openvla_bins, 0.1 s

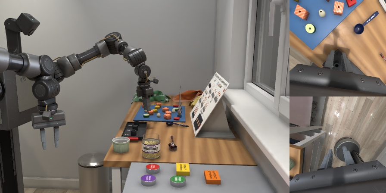R -346 177 1125, 0 98 21, -89 10 -44, 32. L 14 64 1665, 12 96 27, 46 19 -87, 23. Base. Camera 511, 0 -98 -21

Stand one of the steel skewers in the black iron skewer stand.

128 128 128 128 128 128 75 143 127 139 133 130 118 54 128 128 128
